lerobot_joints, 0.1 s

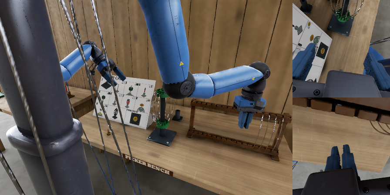R joints 48 8 89 0 -97 -66, 350 -516 928, 0 1 -100, 31 -95 -1, 9. L joints 4 -14 124 44 -104 -75, 354 83 1057, 6 -67 -74, -100 -9 0, 94. Torso joints 841. Base. Camera -331 -381 1309, 84 38 -40, 40 -92 -3
{"right_j1.pos": 48.2, "right_j2.pos": 7.7, "right_j3.pos": 89.1, "right_j4.pos": 0.2, "right_j5.pos": -97.2, "right_j6.pos": -66.2, "right_grip.pos": 10, "left_j1.pos": 3.6, "left_j2.pos": -13.7, "left_j3.pos": 124.5, "left_j4.pos": 43.8, "left_j5.pos": -104.3, "left_j6.pos": -74.6, "left_grip.pos": 100, "t1.pos": 841.2, "forward.pos": 0.0, "left.pos": 0.0, "turn_left.pos": 0.0}

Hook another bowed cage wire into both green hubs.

{"right_j1.pos": 50.8, "right_j2.pos": 10.9, "right_j3.pos": 83.9, "right_j4.pos": 0.1, "right_j5.pos": -94.6, "right_j6.pos": -59.8, "right_grip.pos": 10, "left_j1.pos": 3.6, "left_j2.pos": -13.7, "left_j3.pos": 124.5, "left_j4.pos": 43.8, "left_j5.pos": -104.3, "left_j6.pos": -74.6, "left_grip.pos": 100, "t1.pos": 841.2, "forward.pos": 0.0, "left.pos": 0.0, "turn_left.pos": 0.0}
